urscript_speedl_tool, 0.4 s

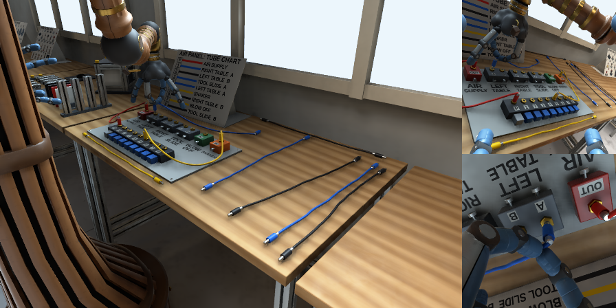R -314 413 1336, 0 100 0, 35 0 94, 0, tips 0 -9 165, 121 0 175, 0 9 167, -121 0 174. L -664 261 1173, 98 -2 19, 5 -95 -32, 195, tips 0 110 179, 110 0 179, 0 -109 179, -109 0 179. Camera 505, 0 44 90, 100 0 0

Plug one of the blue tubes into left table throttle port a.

speedl(in_tool([0.000, 0.000, 0.000, 0.00, 0.00, 0.00]), a=5) # right
rq_move(255) # right
set_thumb([0.000, 0.000, 0.000]) # right
set_index([0.000, 0.000, 0.000]) # right
set_middle([0.000, 0.000, 0.000]) # right
set_ring([0.000, 0.000, 0.000]) # right
speedl(in_tool([0.000, 0.000, 0.000, 0.00, 0.00, 0.00]), a=5) # left
rq_move(0) # left
set_thumb([0.000, 0.000, 0.000]) # left
set_index([0.000, 0.000, 0.000]) # left
set_middle([0.000, 0.000, 0.000]) # left
set_ring([0.000, 0.000, 0.000]) # left
